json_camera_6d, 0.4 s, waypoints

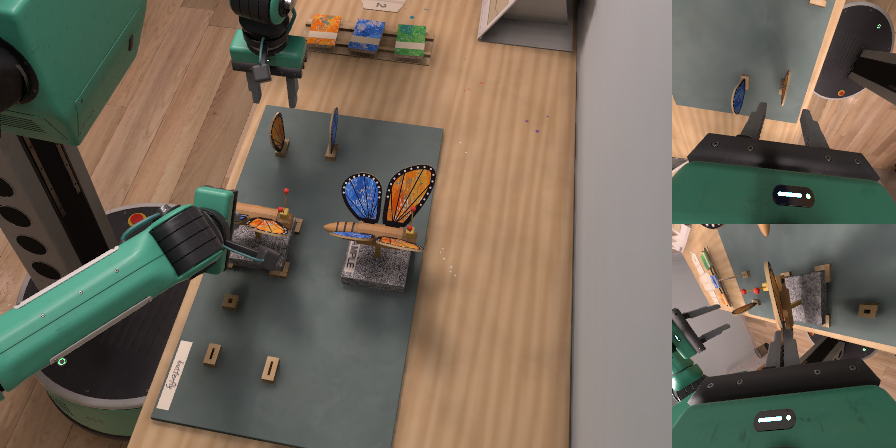R -154 -5 1105, 13 -13 98, -15 98 15, 2. L -102 -212 1250, 3 55 83, -98 -14 13, 50. Camera 1015, -1 -60 -80
{"right": {"position": [-0.154, -0.005, 1.105], "rotation": [0.980, 0.168, -0.109, -0.151, 0.977, 0.152], "gripper": 0.002}, "left": {"position": [-0.102, -0.212, 1.250], "rotation": [-0.192, 0.819, -0.540, -0.981, -0.145, 0.130], "gripper": 0.050}}

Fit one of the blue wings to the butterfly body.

{"right": {"position": [-0.152, -0.007, 1.109], "rotation": [0.977, 0.180, -0.112, -0.163, 0.975, 0.149], "gripper": 0.000}, "left": {"position": [-0.102, -0.212, 1.250], "rotation": [-0.192, 0.819, -0.540, -0.981, -0.145, 0.129], "gripper": 0.050}}
